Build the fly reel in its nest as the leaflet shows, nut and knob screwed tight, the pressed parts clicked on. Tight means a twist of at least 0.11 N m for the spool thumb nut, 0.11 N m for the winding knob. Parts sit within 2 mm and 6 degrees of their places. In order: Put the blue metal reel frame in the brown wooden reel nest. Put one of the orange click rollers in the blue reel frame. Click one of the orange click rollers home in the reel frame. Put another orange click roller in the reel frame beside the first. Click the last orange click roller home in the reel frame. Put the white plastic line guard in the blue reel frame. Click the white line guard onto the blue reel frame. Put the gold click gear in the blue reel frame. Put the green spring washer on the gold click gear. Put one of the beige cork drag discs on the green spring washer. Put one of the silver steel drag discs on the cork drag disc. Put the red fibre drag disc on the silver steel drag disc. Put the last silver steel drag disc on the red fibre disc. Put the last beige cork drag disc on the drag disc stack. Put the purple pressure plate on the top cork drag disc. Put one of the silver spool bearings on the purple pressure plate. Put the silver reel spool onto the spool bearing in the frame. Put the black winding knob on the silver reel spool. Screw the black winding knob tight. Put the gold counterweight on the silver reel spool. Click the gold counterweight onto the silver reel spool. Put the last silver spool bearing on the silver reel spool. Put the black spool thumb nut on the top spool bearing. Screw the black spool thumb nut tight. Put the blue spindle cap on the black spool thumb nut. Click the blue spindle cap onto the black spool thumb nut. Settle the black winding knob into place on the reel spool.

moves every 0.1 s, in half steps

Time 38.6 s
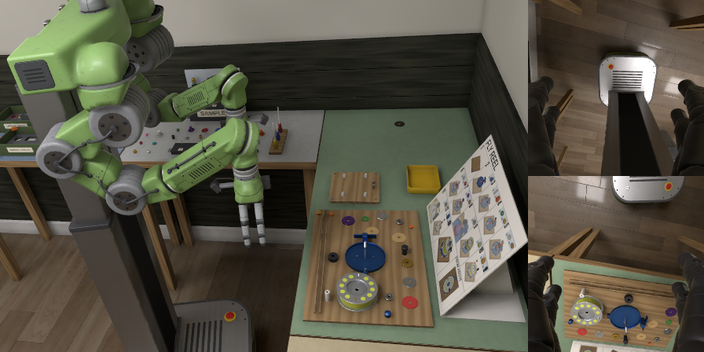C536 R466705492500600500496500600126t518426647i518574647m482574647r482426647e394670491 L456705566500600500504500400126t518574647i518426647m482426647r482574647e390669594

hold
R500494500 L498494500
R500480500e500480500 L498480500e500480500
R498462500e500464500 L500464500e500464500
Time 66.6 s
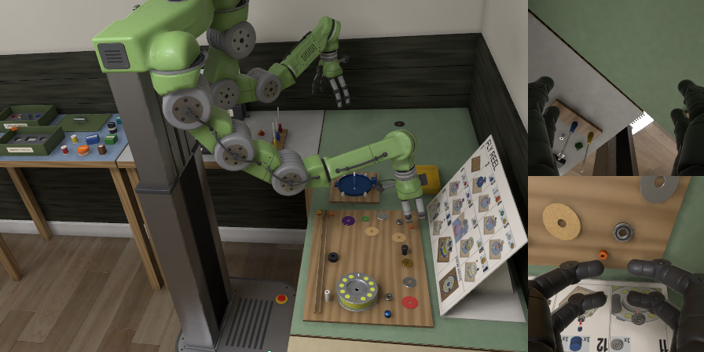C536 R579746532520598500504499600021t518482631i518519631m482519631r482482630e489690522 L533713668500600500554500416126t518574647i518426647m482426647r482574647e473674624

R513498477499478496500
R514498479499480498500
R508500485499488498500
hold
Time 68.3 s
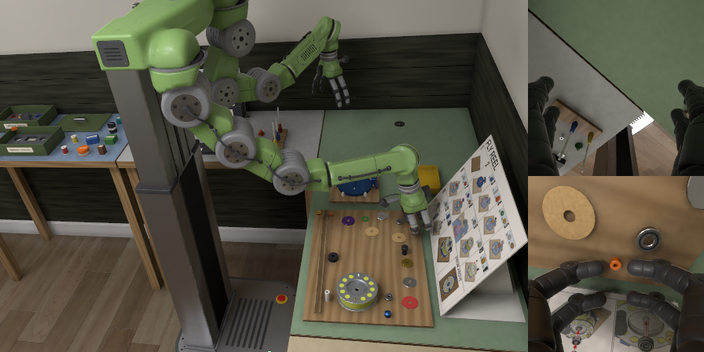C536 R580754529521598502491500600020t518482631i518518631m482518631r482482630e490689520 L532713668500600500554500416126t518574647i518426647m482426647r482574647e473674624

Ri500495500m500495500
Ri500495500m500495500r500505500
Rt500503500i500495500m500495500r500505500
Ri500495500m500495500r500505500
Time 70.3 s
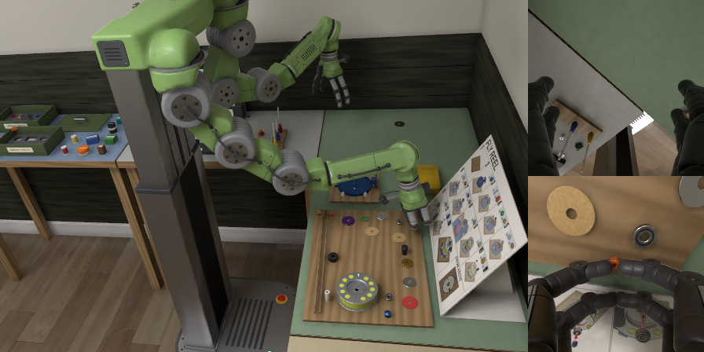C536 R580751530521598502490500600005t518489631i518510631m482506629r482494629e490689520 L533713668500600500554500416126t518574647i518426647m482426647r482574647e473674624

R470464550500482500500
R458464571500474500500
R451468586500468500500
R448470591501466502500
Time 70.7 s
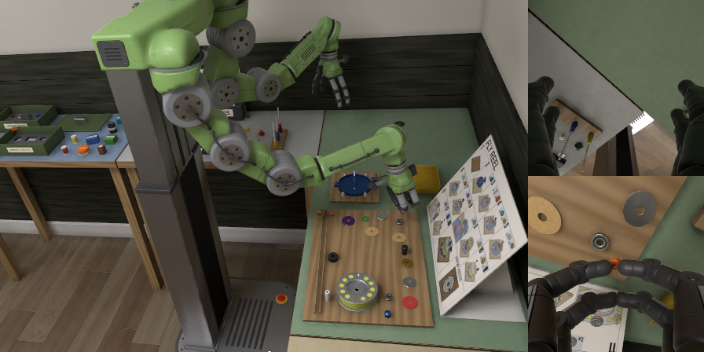C536 R572744544521598506473500596005t518489632i518510631m482506629r482494629e484692524 L532713668500600500554500416126t518574647i518426647m482426647r482574647e473674624

R448470591501466502500
R448470591501466502500
R448470591500466500500
R448470591500466500500
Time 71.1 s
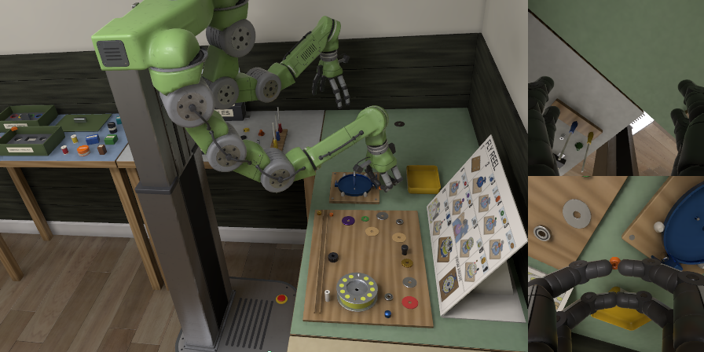C536 R562738564519598510450501587005t518489632i518510631m482506629r482494629e479693530 L533713668500600500554500416126t518574647i518426647m482426647r482574647e473674624

R448470591501466502500
R450472590501466502500
R449488588501468502500
R452508585502468499500
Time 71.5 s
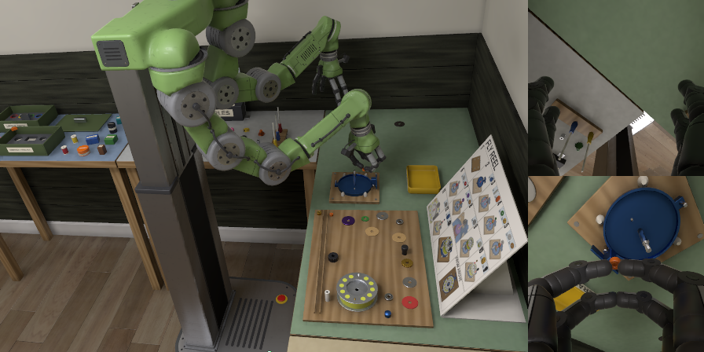C536 R552733581516598513433501574005t518489632i518510631m482506629r482494629e477692537 L532713668500600500554500416126t518574647i518426647m482426647r482574647e473674624

R463542565502476499500
R475568540502484499500
R485570520
R493554504502498499500
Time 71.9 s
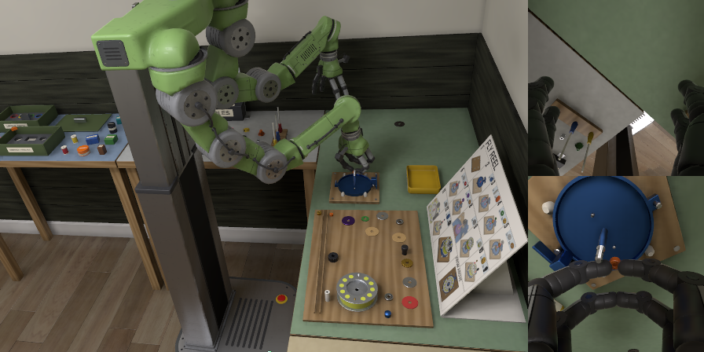C536 R546745594513598516422500563005t518489632i518510631m482506629r482494629e474694540 L532713668500600500554500416126t518574647i518426647m482426647r482574647e473674624

R497530499
hold
hold
R497498499500500500500
hold
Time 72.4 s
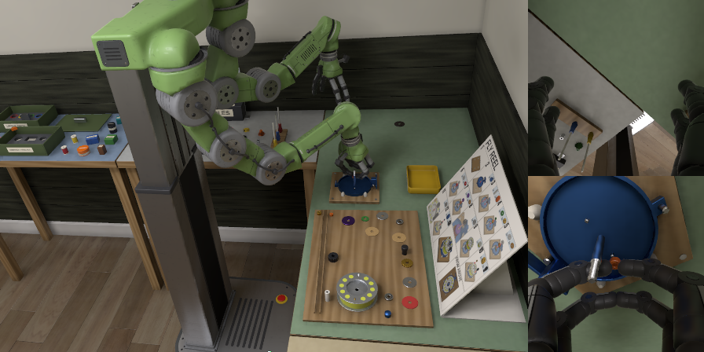C536 R545749594513598516422500563005t518489632i518510631m482506629r482494629e473694540 L532713668500600500554500416126t518574647i518426647m482426647r482574647e473674624

R499500498
R501508497
R503514497
R501516497
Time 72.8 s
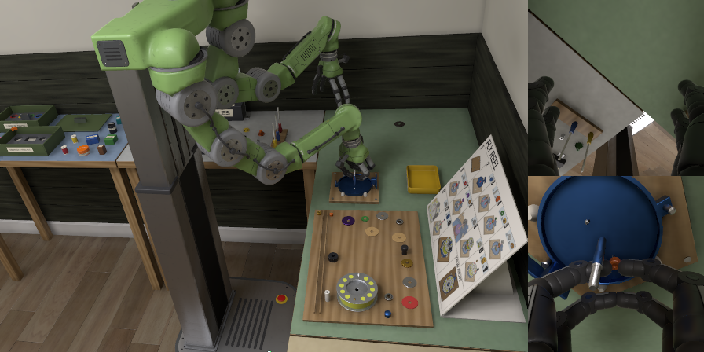C536 R546751594513598516422500563005t518489632i518510631m482506629r482494629e474694540 L532713668500600500554500416126t518574647i518426647m482426647r482574647e473674624

R499514498
hold
R497508497
hold
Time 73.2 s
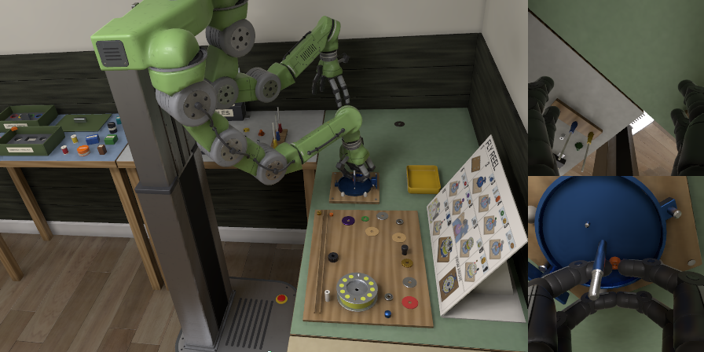C536 R546752594513598516422500563005t518489631i518510631m482506629r482494629e474694540 L532713668500600500554500416126t518574647i518426647m482426647r482574647e473674624

hold
Rt500504498i500493497m500496498r500504498
Rt500500501i500499500m500499500r500501500
Rt500499500i500501500m500501500r500499500
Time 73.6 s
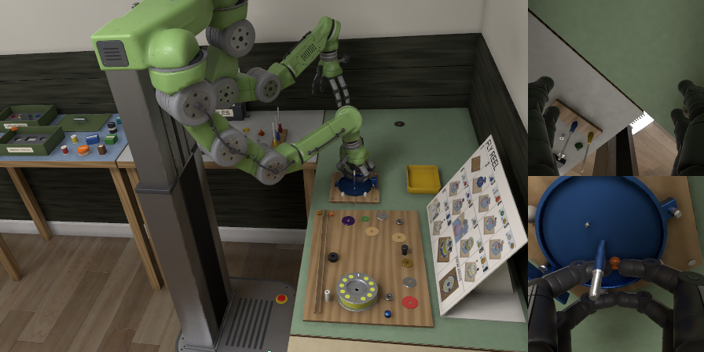C536 R546752594513598516422500563005t518489632i518510632m482506630r482494630e474694540 L532713668500600500554500416126t518574647i518426647m482426647r482574647e473674624

Rt500498500i500502500m500502500r500498500
Rt500497500i500503500m500502500r500498500
Rt500496500i500504500m500503500r500497500
Ri500505500m500506500r500494500
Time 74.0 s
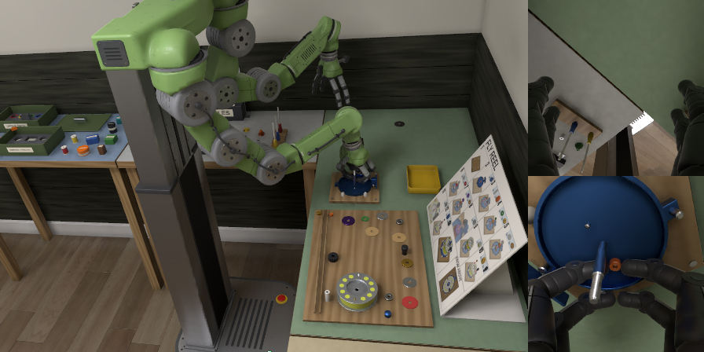C536 R546753593513598516422500563011t518486632i518513631m482509630r482491630e474694540 L533713668500600500554500416126t518574647i518426647m482426647r482574647e473674624

Rt500499499i500502499
hold
Rm500502501r500498501
R497496499
R497490499
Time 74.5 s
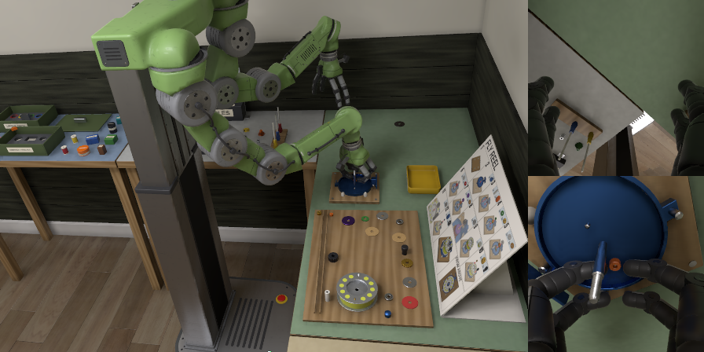C536 R546752593513598516422500563014t518485631i518515631m482514631r482486631e474694540 L532713668500600500554500416126t518574647i518426647m482426647r482574647e473674624

R499488498t500506500i500495500m500495500r500505500
R499492498
Ri500495500m500495500r500505500
Rt500504500i500495500m500495500r500505500
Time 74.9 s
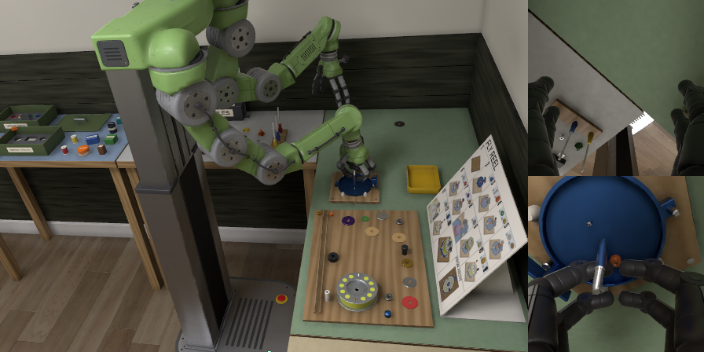C536 R546751593513598516422500563005t518490631i518511631m482510631r482490631e474694540 L532713668500600500554500416126t518574647i518426647m482426647r482574647e473674624

R497498499i500495500m500495500r500505500
Rt500504500i500495500m500496500r500504500
R497504499t500500499i500498499m500498499r500502499
R497518497t500505496i500491494m500490494r500510494
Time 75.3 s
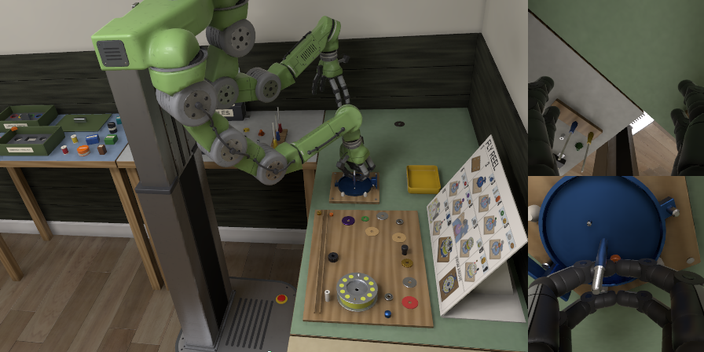C536 R546751593513598516422500563000t518493631i518507631m482507631r482493631e474694540 L532713668500600500554500416126t518574647i518426647m482426647r482574647e473674624

R497528497t500502498i500496497m500495497r500505497
R496536495t500506497i500490495m500489493r500511493
R494538494t500511495i500483491m500482487r500518487
R494536494t500513494i500480489m500478483r500522483
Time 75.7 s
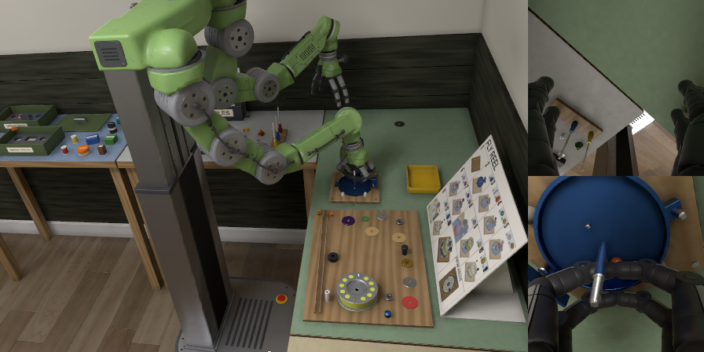C536 R547753593514598516422501563000t518495626i518506626m482506630r482494630e474694540 L532713668500600500554500416126t518574647i518426647m482426647r482574647e474674624

hold
Rt500512495m500478484r500521484
Rm500479485
R494528496t500510497i500483493m500482488r500518488
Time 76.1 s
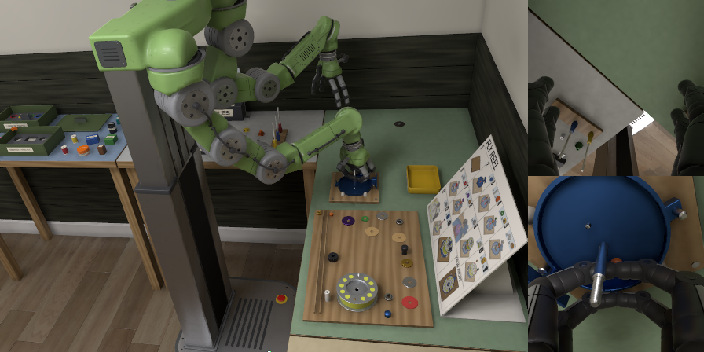C536 R547753593513598516422501563000t518495626i518506626m482505630r482495630e475694540 L532713668500600500554500416126t518574647i518426647m482426647r482574647e474674624

R494518496t500509498i500485495m500484490r500516490
R495506497t500508499i500487496m500486491r500514491
R495496497t500507498m500487491
R496492499t500506498i500490496m500489493r500511493
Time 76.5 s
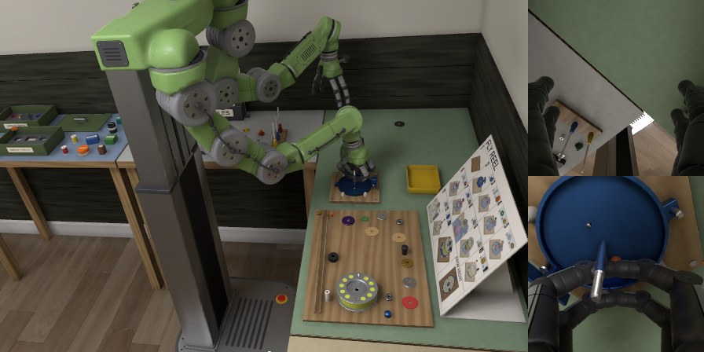C536 R546752593513598515422500563000t518495629i518505629m482505630r482495630e474694540 L533713668500600500554500416126t518574647i518426647m482426647r482574647e474674624

R497494499502500499500t500500499i500498498m500497496r500503496
Rt500493501i500507501m500506500r500494500
Rt500491501i500510501m500509500r500490500
Rr500492501
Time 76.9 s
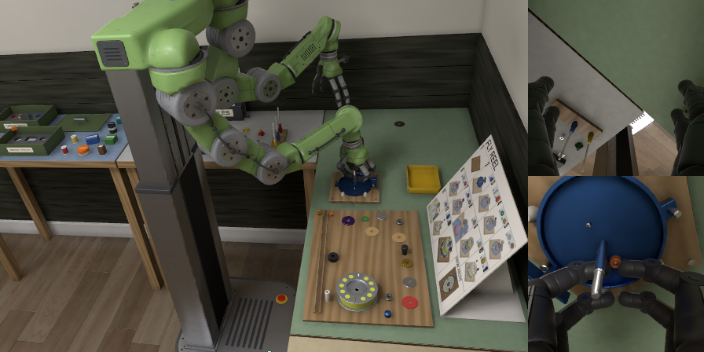C536 R546752593513598516422500563006t518488630i518510630m482510630r482490630e474694540 L532713668500600500554500416126t518574647i518426647m482426647r482574647e473674624

R497498499
hold
hold
R497502499
R497506499
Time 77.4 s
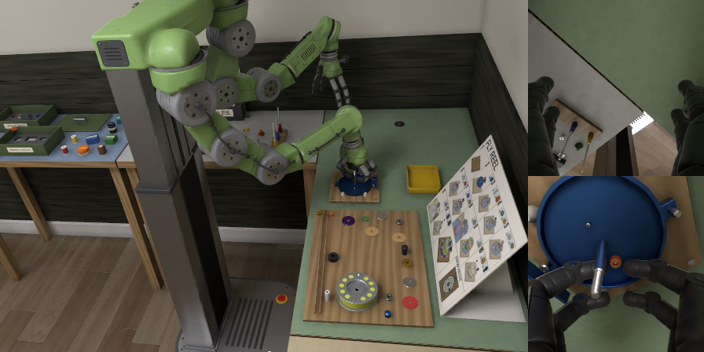C536 R546752593513598516422500563014t518485631i518515631m482515630r482486630e474694540 L533713668500600500554500416126t518574647i518426647m482426647r482574647e473674624

R497506499t500506500i500495500m500495500r500504500
hold
Rt500505500i500495500m500495500r500505500
Rt500499500i500498500m500495500r500505500
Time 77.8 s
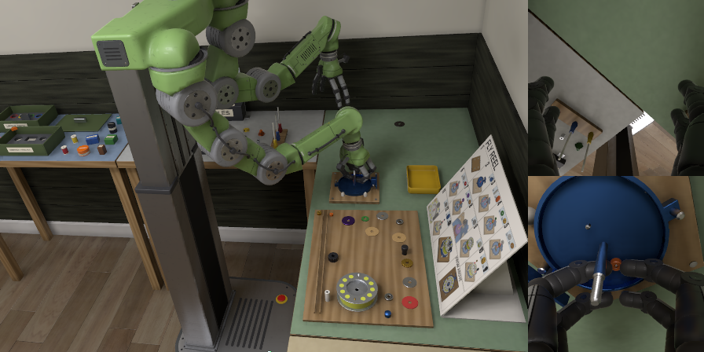C536 R546753593513598516422500563006t519490631i518512631m482510630r482489630e474694540 L532713668500600500554500416126t518574647i518426647m482426647r482574647e473674624

Ri500500499m500495500r500505500
Rm500495500r500505500
Rt500502499i500497499m500499499r500501499
Rt500505497i500493497m500495496r500505496
R499496498t500504498r500504497
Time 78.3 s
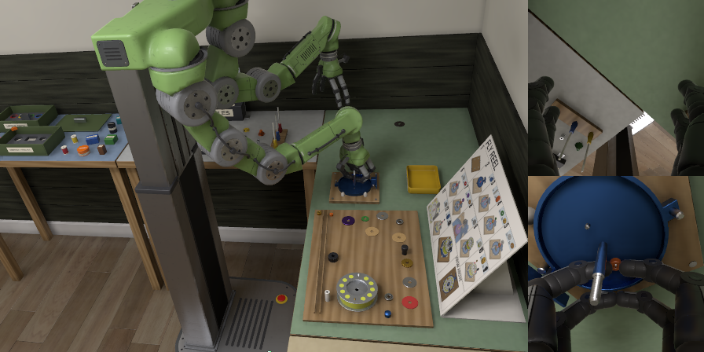C536 R546753593513598516422500563006t518489630i518511630m482506630r482494630e474694540 L532713668500600500554500416126t518574647i518426647m482426647r482574647e473674624

R499492496m500496498
R499490498t500504498i500493497m500496498
Rt500505498m500495498r500505498
Rt500505497i500492496m500494497r500506497
Rt500504498i500494497m500497498r500503498
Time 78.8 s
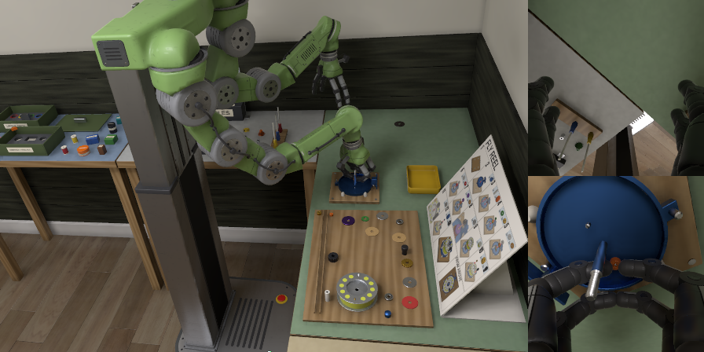C536 R546752593513598516422500563005t519489631i518510631m482506630r482494630e474694540 L533713668500600500554500416126t518574647i518426647m482426647r482574647e473674624

hold
R497500499
R497506499
R497506499t500502499i500497498m500498499r500502499
Rt500499500i500499500m500500501r500501500
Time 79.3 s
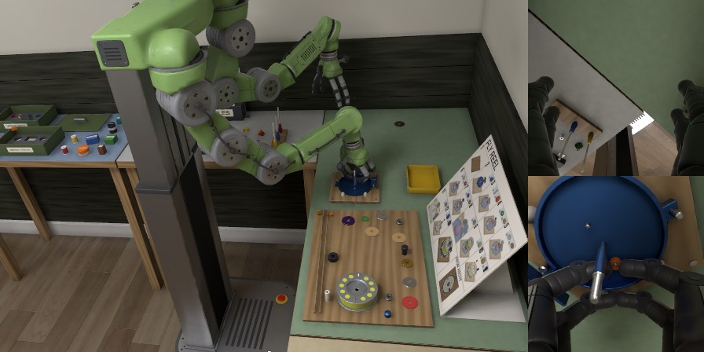C536 R546752593513598516422500563005t519490631i518511631m482506630r482494629e474694540 L532713668500600500554500416126t518574647i518426647m482426647r482574647e473674624

Ri500501500m500501500r500499500
Rt500498500i500502500m500502500r500498500
Rt500497500i500503500m500502499r500497499
Rt500496500i500504500m500503500r500497500
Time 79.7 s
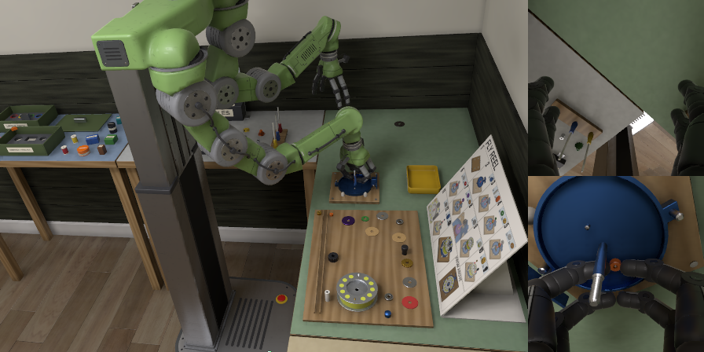C536 R546753593513598516422500563010t519487631i518513631m482508630r482491629e474694540 L533713668500600500554500416126t518574647i518426647m482426647r482574647e473674624

Rm500506500r500495500
R497498499r500495501
hold
Rm500502501
hold
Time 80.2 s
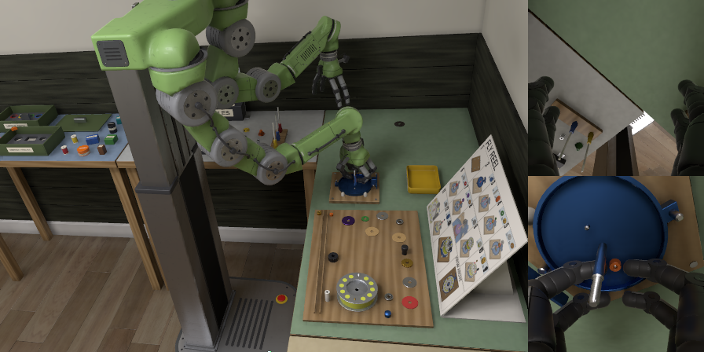C536 R546753593513598516422500563014t519485631i518515631m482514631r482486630e474694540 L532713668500600500554500416126t518574647i518426647m482426647r482574647e473674624

Rt500501500
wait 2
R497478499
R497454497
R496428493500502500500
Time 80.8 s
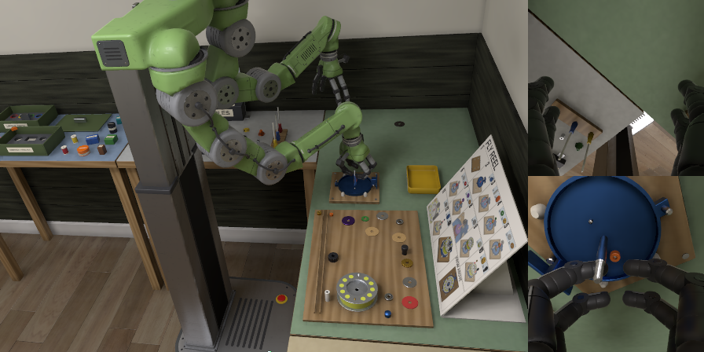C536 R546747593513598516422500563014t519486631i518515631m482514631r482486630e474694540 L533713668500600500554500416126t518574647i518426647m482426647r482574647e473674624

R493414485500508500500t500497500i500502500m500503500r500497501
R484418470500518500500t500496500i500504500m500504500r500496501
R474438454498528501500i500503500r500496500
R466474442499534503500
